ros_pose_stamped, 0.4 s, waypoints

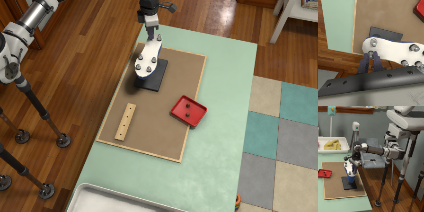R 714 292 181, 1 0 -100, 32 -95 0, 15. Camera 865 -550 1051, -7 51 -86, 99 14 0
pose: {position: {x: 0.7138, y: 0.2922, z: 0.1813}, orientation: {x: 0.987, y: 0.160, z: 0.004, w: 0.002}}
gripper: {position: 0.0148}

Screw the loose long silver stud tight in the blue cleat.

pose: {position: {x: 0.7135, y: 0.2919, z: 0.1813}, orientation: {x: 0.994, y: 0.112, z: 0.000, w: 0.001}}
gripper: {position: 0.0298}
